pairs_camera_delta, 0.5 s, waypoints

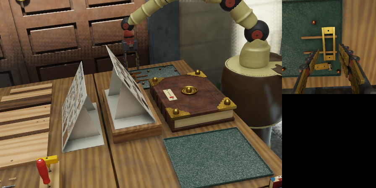R -56 -169 1991, 9 89 46, -98 16 -13, 55. Base. Camera 1720, -7 -88 -46

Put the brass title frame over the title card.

position x=+5 y=+57 z=+28 rotation rx=+0.3 ry=-0.3 rz=+0.4 | base forward=+0 left=+0 turn_left=+0.0
